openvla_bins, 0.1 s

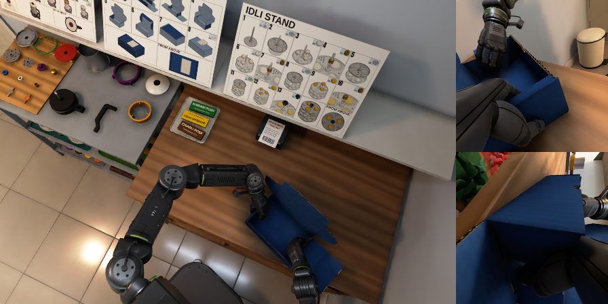R 278 356 1255, 54 -20 82, -67 -68 28, 0, tips 14 33 104, 18 43 105, 4 42 105, -10 40 101, -23 40 91. L 104 246 1297, -22 49 84, -66 -71 24, 3, tips 16 -34 103, 17 -50 104, 4 -50 104, -10 -50 101, -23 -48 91. Base. Camera 2122, 0 -36 -93

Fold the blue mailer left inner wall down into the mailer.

128 128 128 128 128 128 0 127 127 129 128 128 128 128 128 128 128 127 128 128 128 128 128 129 130 127 129 127 1 127 132 131 128 126 129 128 127 129 128 128 128 128 128 128 128 128 128
